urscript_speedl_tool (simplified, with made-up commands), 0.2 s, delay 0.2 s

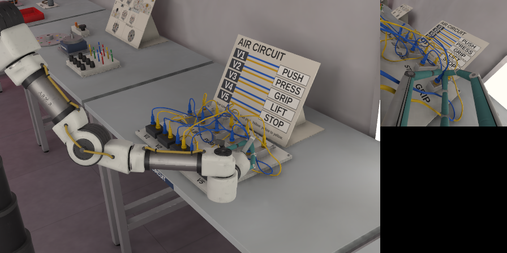R 126 826 1381, 34 12 93, 94 -2 -34, 4, tips 0 -10 198, 4 5 197, -4 7 197. Base. Camera 902, -3 48 88, 100 7 0

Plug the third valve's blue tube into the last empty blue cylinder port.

speedl(in_tool([-0.011, -0.001, -0.004, 0.00, 0.00, 0.00]), a=5)
rq_move(207)
set_thumb([0.000, 0.000, 0.000])
set_index([0.000, 0.000, 0.000])
set_middle([0.000, 0.000, 0.000])
set_base([0.000, 0.000, 0.00])
